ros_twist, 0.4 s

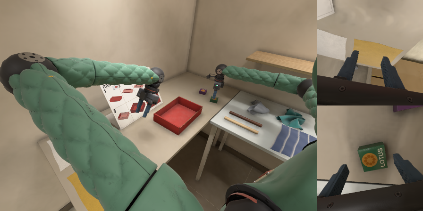R 853 -533 66, 0 0 -100, 65 -76 0, 88. L 698 147 192, -19 47 -86, -92 -39 -1, 45. Base. Camera 79 349 701, 73 -36 -58, -42 -91 3

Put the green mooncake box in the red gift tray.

right_twist: {linear: {x: 0.000, y: -0.018, z: -0.020}, angular: {x: 0.01, y: 0.01, z: 0.02}}
right_gripper: {position: 0.088}
left_twist: {linear: {x: -0.124, y: 0.159, z: 0.081}, angular: {x: 0.44, y: 0.19, z: -0.03}}
left_gripper: {position: 0.050}
cmd_vel: {linear: {x: 0.000, y: 0.000}, angular: {z: 0.000}}
